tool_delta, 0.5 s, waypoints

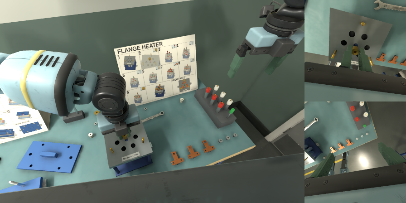R 294 271 341, 1 100 0, 99 -1 13, 110. L -95 447 225, 0 100 0, 94 0 34, 17. Base. Head -7 50. Camera 613, 0 77 64, 100 0 0

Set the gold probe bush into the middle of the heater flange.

R500500500 L500501511500501500483 B500500500
